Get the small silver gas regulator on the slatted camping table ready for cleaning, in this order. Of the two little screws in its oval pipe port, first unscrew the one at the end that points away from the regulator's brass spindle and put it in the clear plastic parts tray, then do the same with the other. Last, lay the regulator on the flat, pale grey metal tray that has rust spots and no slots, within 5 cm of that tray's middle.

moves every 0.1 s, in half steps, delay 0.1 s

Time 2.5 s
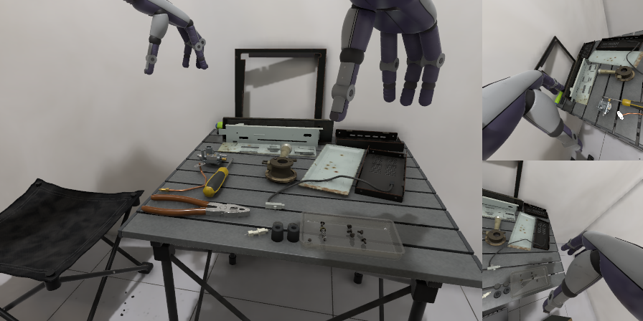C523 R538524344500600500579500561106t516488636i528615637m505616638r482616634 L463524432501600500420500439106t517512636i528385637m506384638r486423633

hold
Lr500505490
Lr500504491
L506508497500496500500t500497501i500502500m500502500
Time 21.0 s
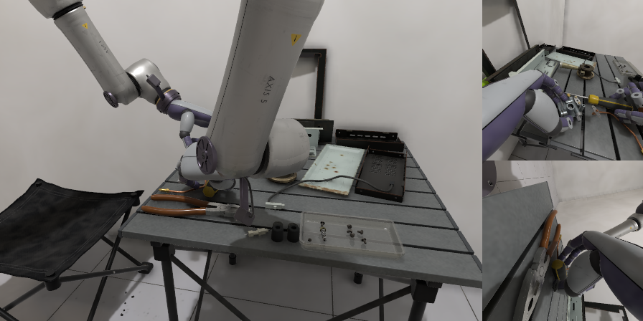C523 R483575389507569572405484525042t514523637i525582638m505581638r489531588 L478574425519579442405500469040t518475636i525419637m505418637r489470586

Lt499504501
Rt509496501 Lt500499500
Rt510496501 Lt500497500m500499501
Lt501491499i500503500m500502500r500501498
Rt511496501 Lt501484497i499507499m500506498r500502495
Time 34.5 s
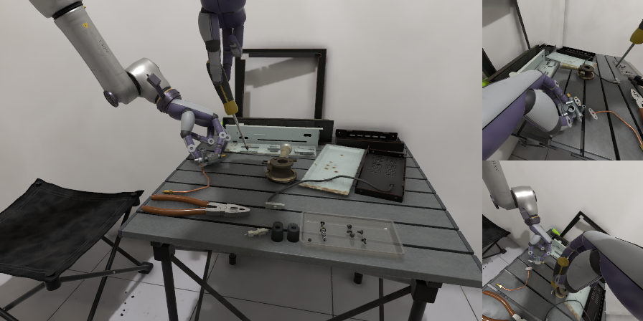C523 R489524395499600502512498599019t516533637i524571637m505567639r489528571 L478574425519579441405500469031t517471636i524427637m506421637r489472570

R511498498518522519500 Lt497479494
R513498496522526524500 Li501505499
R513498499523528525500t499521494i500494499m500484493 Li501505499
R511500501523532525500 Li501505499
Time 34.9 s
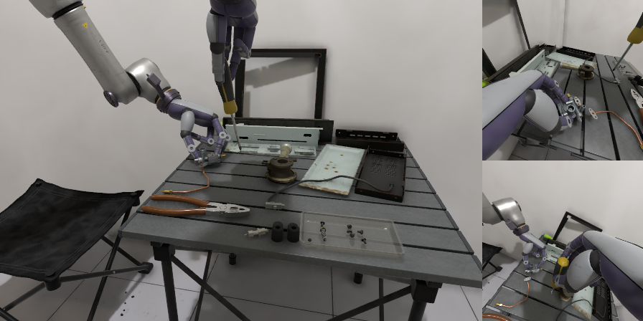C523 R491523395485597517530488595019t516533637i524571637m505567639r489528571 L478574425519579441405500469031t517471636i524427637m505421637r489472570

R506500503520534522500
R495502510515536516500t498519494i500495499m500486494
R486506518511542512500t498516495i500497499m500487494
R476508527507546507500t498513496i500498499m500488494
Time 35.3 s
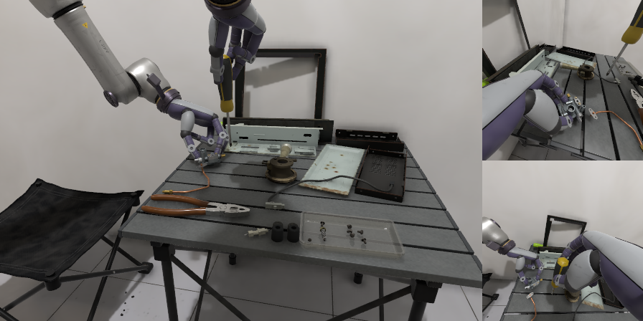C523 R491523397478591535556482581020t515533637i524571637m506568639r489528571 L478574425519579441405500469031t517471636i524427637m506421637r489472570

R467508533503548506500t498511497i500499500m500489495
R464508535501550504500t498510497m500490495
R464508535501550504500t498511497
R466510534501548504500
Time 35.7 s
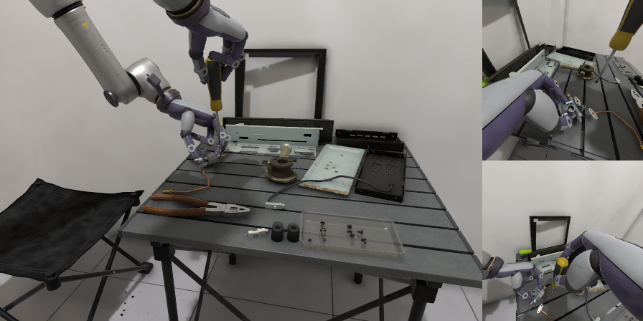C523 R485525405489589545582483555021t514532637i524571638m506568639r489528571 L478574425519579441405500469031t517471636i524427637m505421637r489472570

R467512533501548504500t499511497
R472514526500544503500
R479518516498536504500
R490518509500526503500
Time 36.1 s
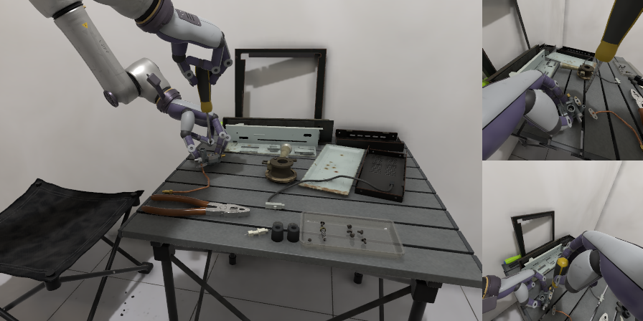C523 R479528411502588547596485523021t514532637i524571638m506568639r489528571 L478574425519579442405500469031t517471636i524427637m506421637r489472570

R496514504500516503500m500488495
R499508501499508501500
hold
R500500500t499512497m500489495
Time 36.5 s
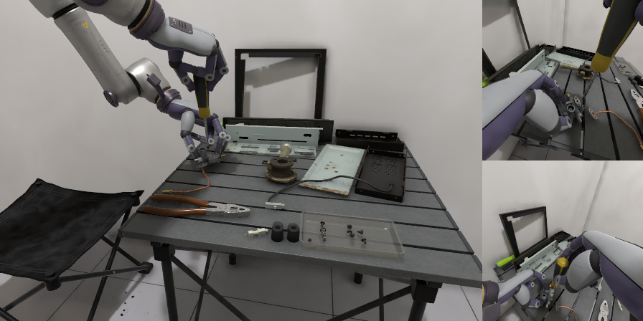C523 R479530411506588546598487513021t514532637i524571638m505568639r489528571 L478574425519579442405500469031t517471636i524427637m506421637r489472570

hold
R500500503
R503502500504498502500
R509504498507498505500
R507506499
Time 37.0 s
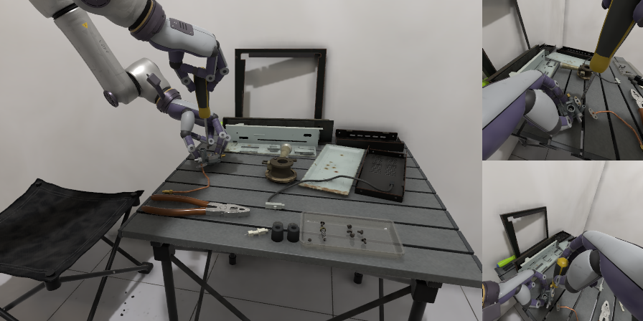C523 R479531411505587548598487513021t514532637i524571638m506568639r489528571 L478574425519579442405500469031t517471636i524427637m505421637r489472570

R503508500501500501500
R500508500
R501508499
hold
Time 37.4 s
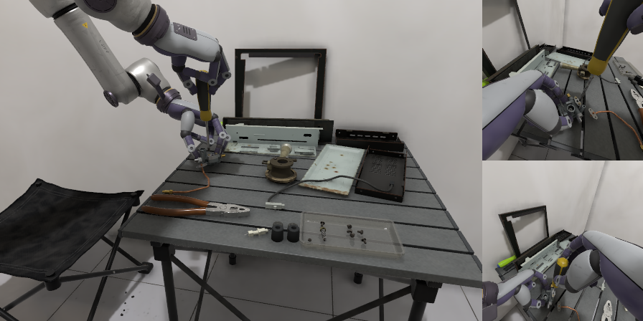C523 R480532411504587549598488513021t514532637i524571638m505568639r489528571 L478574425519579442405500469031t517471636i524427637m505421637r489472570

hold
hold
R500504500t500511497
R499508499
R499510499
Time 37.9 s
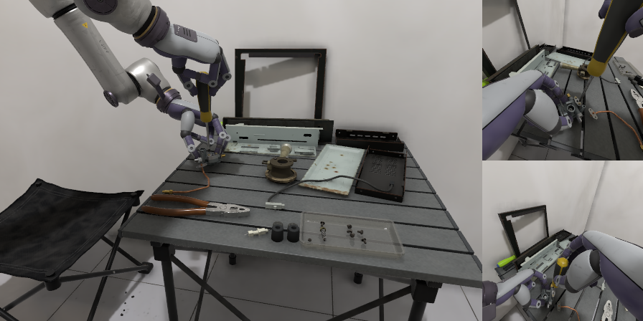C523 R480533411504587549598488513021t514532637i524571638m505568639r489528571 L478574425519579442405500469031t517471636i524427637m506421637r489472570

R500508500m500488494 Li501504499m500519492
R500506500
Rt499513496m500487494
Rt499515496i500498499 Li501505499
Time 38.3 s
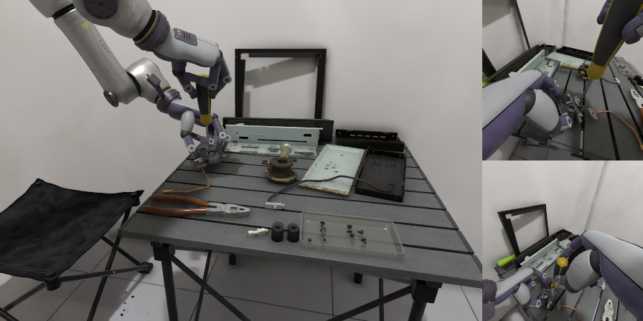C523 R480534411504587550598488513020t515532637i524571638m506567638r489528571 L478574425519579441405500469031t517471636i524427637m505421637r489472570

Rt499517495i500497499m500486494
R500504500500496500500t500518495i500496499
R503504500499480499500t500519494m500485493
R506504500497460497500t500520494 Li501504499
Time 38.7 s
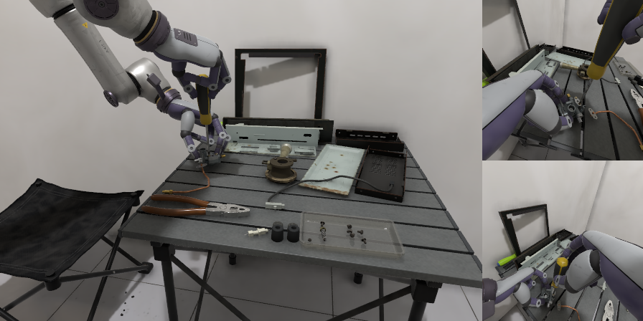C523 R480534411502587550598488516020t515532637i524571637m505567638r489528571 L478574425519579442405500469030t517471636i524427637m506421637r489472570

R507504502497436494500 Li501504499
R506502500498416491500t498519495
R503502500498410491500 Li501504499
R503502503498412491500 Lt496478493i501505499
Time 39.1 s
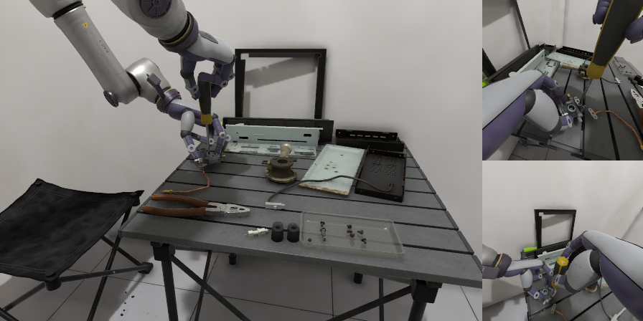C523 R480534411483588543576484563019t516533637i524571637m506567638r489528571 L478574425519579442405500469030t517471636i524427637m506421637r489472570

R504502502499422493500t497516495m500487494 Li501505499
R506504500497432494500t496514495i500497499 Li501505499
R504502502497438494500t496512496i500499499m500489495
R506502503499444496500t499508498m500492497
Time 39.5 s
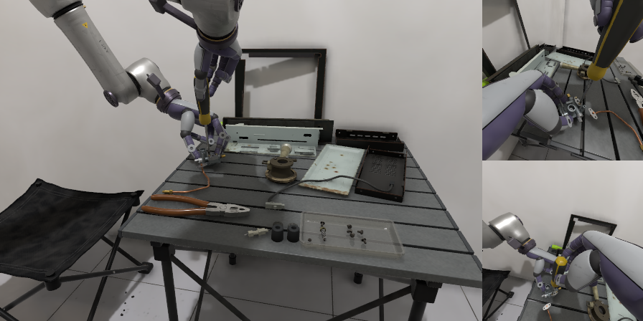C523 R480534412468591527530483594016t513535636i524571637m505564637r489528571 L478574425519579442405500469030t517471636i524427637m505421637r489472570

R504502502499452496500t500509498i500498500
R503500503499454496500t500512496i500496499m500491496 Li501505499
R503500503500456497500t500513496 Li501505499
R503500503500458497500t500512497i500496499m500492497 Li501505499
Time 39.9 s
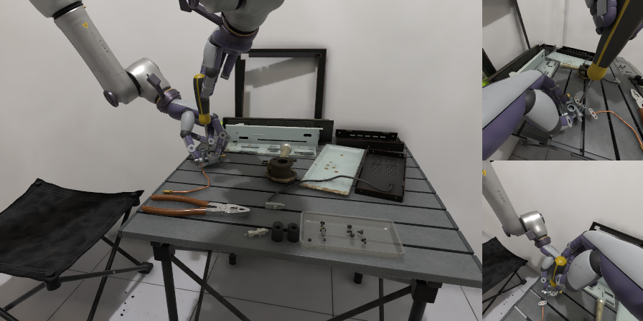C523 R480534412464592512494484599015t513535636i524571637m506563637r489528571 L478574425519579442405500469030t517471636i524427637m506421637r489472570

R501500501500458497500t500510498m500493497 Li501505499
R500500503500456497500t500509498i500497500 Li501504499
R501502501500450497500t500508498i500499500m500494497 Li501504499
R500502500499448496500t501506498i501500500m500496498 Li501504499
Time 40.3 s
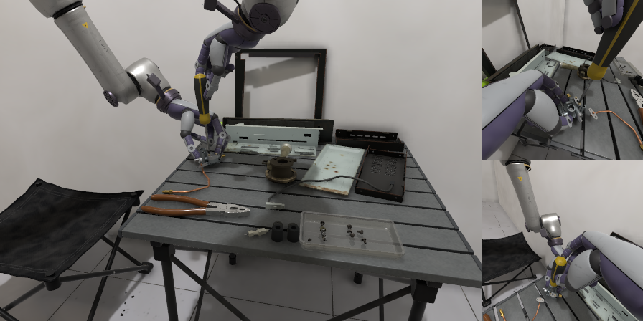C523 R480534412465594500461485591015t513535637i524571637m506562637r489528571 L478574425519579442405500469030t517471636i524427637m506421637r489472570

R500502503496452496500t501504499m500497499 Li501505499
R498502504496456496500t502502500i500501500m500499500r500500502 Li501505499
R499502499497472497500i500499500r500501505 Li501505499
Rr500501506 Li501505499
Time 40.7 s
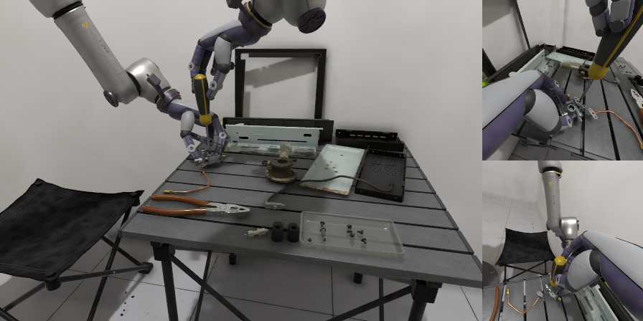C523 R480534412471595487432489573017t515534637i524573638m506563637r489528571 L478574425519579442405500469030t517471636i524427637m505421637r489472570

R499502499500498500500i500499500r500501506 Li501505499
Rt500502499i500501500m500499500r500500505 Li501505499
R500500500t500501499r500500504 Li501505499
R501494501m500500501r500500504 Li501504499
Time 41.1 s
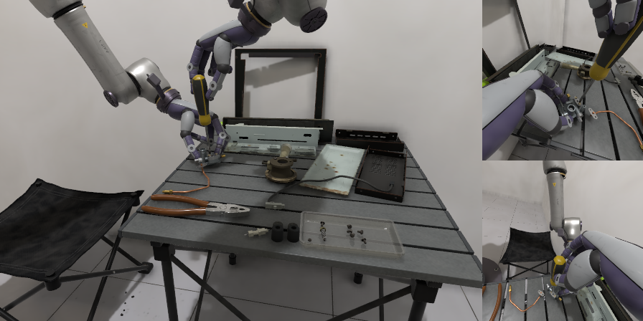C523 R480534412471595486431489571017t515534637i524573638m506563638r489529579 L478574425519579442405500469030t517471636i524427637m505421637r489472570

R501488501t500502500i500499500m500499500r500501504 Lt495478493i501504499
R501486501500514503500t500505499i500497500m500498499r500500501 Li501504499
R501488499501534504500t501506499i500496499m500497498r500500496 Li501504499
R504488496503544506500t500504499i500497499m500498499r500499495 Li501504499
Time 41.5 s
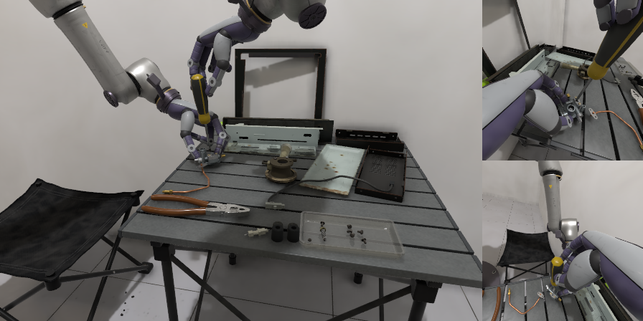C523 R480532412469594489436488576016t515535636i524573638m505562638r489529582 L478574425519579441405500469030t517471636i524427637m506421637r489472570

R504492496503546506500r500499495 Lt496478493i501504499
R502498496504546504500t500502499r500500499 Li501504500
R499500496503546503500t500502500i500499500m500500501r500500501 Li501504500
R499500496500544503500t501501500r500501504 Li501505499
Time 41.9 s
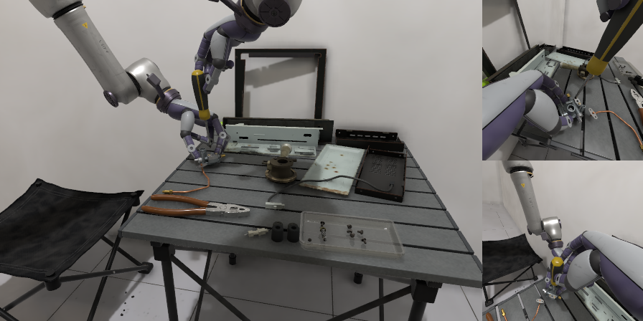C523 R480531412463593503467484593015t515535636i524573638m505561637r489529577 L478574425519579441405500469030t517471636i524427637m505421637r489472570

R499500496500542503500t501502500 Li501504499
R500500494501542504500r500501503 Lt496480494i501504499
R500502497501542504500t501501500r500500503 Li501503499
R499500501500544503500 Lt495480494i501503499m500518492
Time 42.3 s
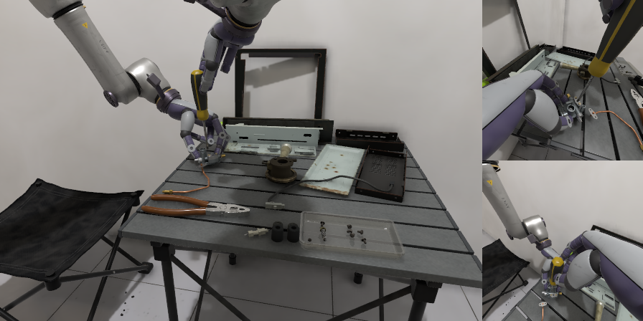C523 R480531411462591516500483599016t515535637i524573638m505562638r489529581 L478574425519579441405500469030t517471636i524427637m505421637r489472570

R496498501500546503500r500500503 Li501503500m500518493
R497498497503550503500 Lt496479494i501504500
R497498500503556503500 Lt496478493i501504499m500519492
R497498503501564504500i500499500r500501501 Lt496479493i501504499
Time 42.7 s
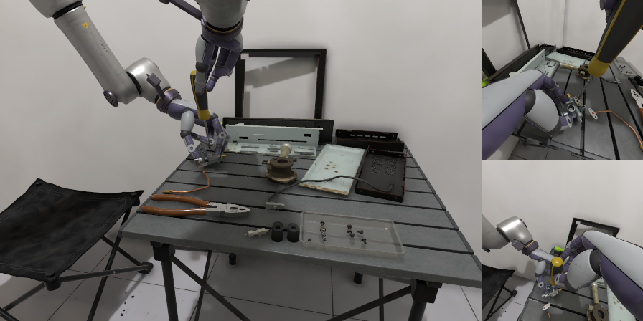C523 R480531411467590529535483592016t516535637i524573638m505562638r489529584 L478574425519579441405500469030t517471636i524427637m506421637r489472570

R496498501503570506500 Lt495480494i501503499m500518493
R496500501503578506500r500500501 Li501503500
R494500503503586506500r500500501 Lt496479494i501504500
R493498504503592506500 Li501504500
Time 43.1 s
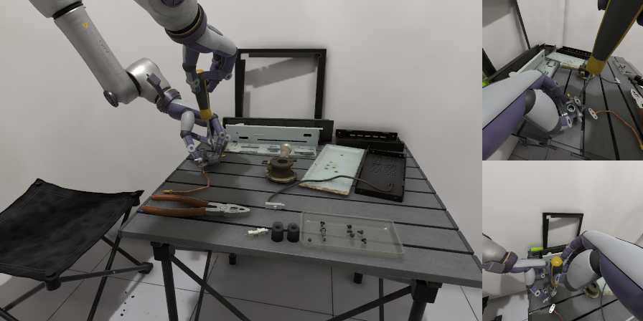C523 R480531411483588545579485559016t516535637i524573638m506562638r489530585 L478574425519579441405500469030t517471636i524427637m505421637r489472570

R494498503504596507500 Li501504499
R495496507502598509500 Lt495481495i501503499
R494496508502598509500 Lt495483495i501502499m500517493
R494498508504600510500 Li501502499
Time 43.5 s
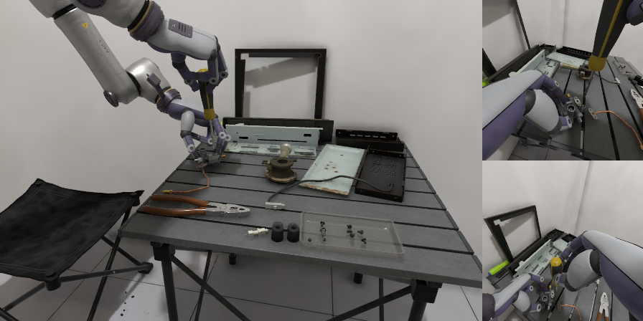C523 R480530411512587548599491491016t516535637i524573638m506562638r489530586 L478574425519579441405500469031t517471636i524427637m506421637r489472570

R494498508504600510500 Li501502500
R494498511502590509500 Lt496480494i501503499
R497498508502574509500 Lt496478493i501504499m500518492
R500502503503550506500 Li501504499
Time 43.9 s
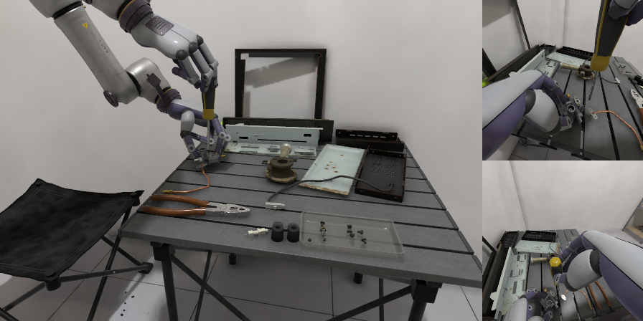C523 R479530411536587533570498429016t516535637i524573638m506562638r489530586 L478574425519579442405500469031t517471636i524427637m506421637r489472570

R500508503501522501500 Li501504499
R500512503 Lt496477492i501505499m500519492
R501512501 Lt496476492i501506499m500520492
R501510501 Li501506499
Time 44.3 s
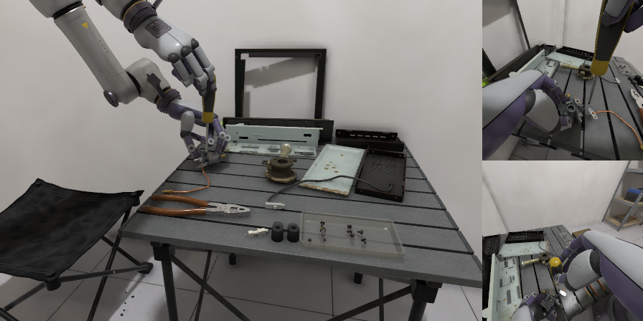C523 R479532411539588527558500418016t516535637i524573638m505562638r489530586 L478574425519579441405500469030t517471636i524427637m505421637r489472570

Li501506499
R500500500 Li501506499
Lt496477493i501505499m500519492
Li501505499
R500496500 Lt496478494i501505499m500519493
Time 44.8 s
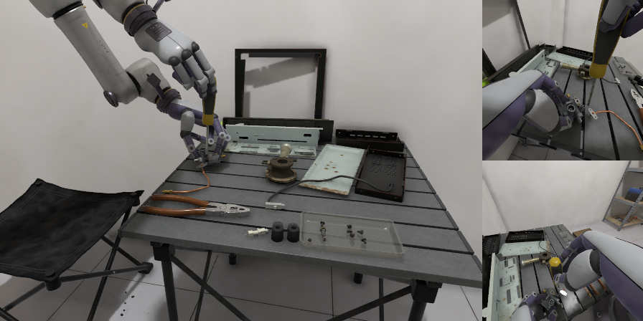C523 R479533411539588527558500418016t516535637i524573638m506562638r489530586 L478574425519579441405500469030t517471636i524427637m505421637r489472570

R500488500 Lt496479494i501504499
R500480500 Li501504499m500518493
R500472500 Lt496480494i501504499
R502472493504494499500 Li501503499
